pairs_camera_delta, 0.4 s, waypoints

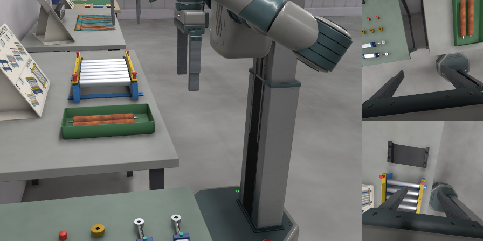R -252 -454 1843, -2 92 38, 98 -6 19, 100. L 16 -108 1000, -1 92 39, -19 -38 90, 128. Base. Camera 544, 1 -92 -39

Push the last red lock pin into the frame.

done
